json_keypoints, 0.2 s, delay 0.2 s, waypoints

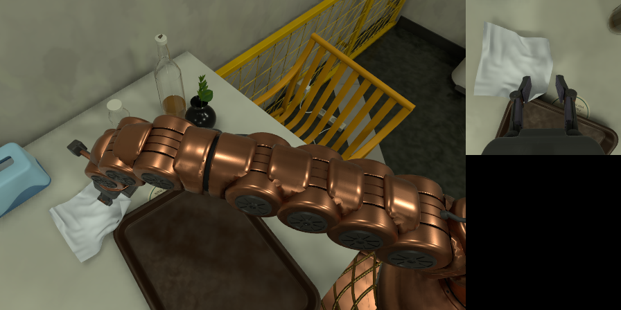R 733 423 61, 33 10 -94, 29 -96 0, 46. Camera 349 451 718, 35 -38 -86, -70 -71 4
{"arm": {"points": [693.6, 410.8, 173.8, 723.7, 454.7, 61.3, 743.0, 391.6, 61.2]}}

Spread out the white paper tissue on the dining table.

{"arm": {"points": [707.8, 410.0, 141.4, 739.7, 453.7, 29.3, 757.9, 390.3, 29.2]}}
